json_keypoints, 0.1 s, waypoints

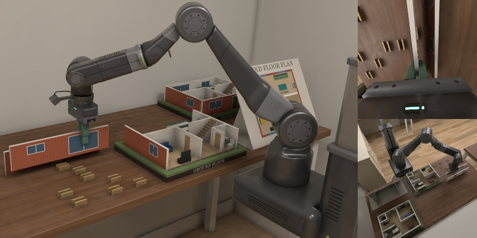R 515 460 884, 0 -1 -100, 100 -4 0, 8. Base. Camera -667 1121 1460, 70 -63 -35, -65 -76 6
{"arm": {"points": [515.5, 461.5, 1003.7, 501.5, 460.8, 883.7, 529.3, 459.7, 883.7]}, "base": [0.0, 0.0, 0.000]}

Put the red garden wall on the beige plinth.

{"arm": {"points": [516.6, 444.1, 1058.5, 507.2, 445.5, 938.4, 526.9, 442.3, 938.5]}, "base": [0.1, -0.8, 0.000]}
